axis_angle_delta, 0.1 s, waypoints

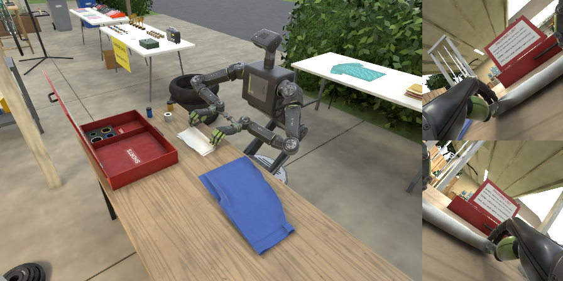R 519 -106 42, 73 -1 -69, 69 0 73, 0, tips 16 45 122, 22 60 126, 4 57 125, -13 52 121, -28 54 109. L 522 106 39, 72 -1 -69, -69 0 -72, 0, tips 16 -44 122, 21 -60 126, 4 -59 125, -13 -53 122, -28 -55 109. Base. Camera 1231 1043 890, -48 -65 -58, -81 59 0

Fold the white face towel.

right position: -1.0 0.0 -0.4; rotation: 0.16 0.99 -0.03 0.2; gripper: 0.0; thumb: 0.2 1.8 -0.9; index: -0.2 -1.6 -0.6; middle: 0.0 -0.6 -0.2; ring: 0.0 0.1 0.0; little: 0.0 0.1 0.0
left position: -1.0 0.0 -0.4; gripper: 0.0; thumb: 0.2 -1.8 -0.9; index: -0.1 1.6 -0.6; middle: 0.0 0.7 -0.3; ring: 0.0 0.0 0.0; little: 0.0 0.0 0.0
base: 0.0 0.0 0.0
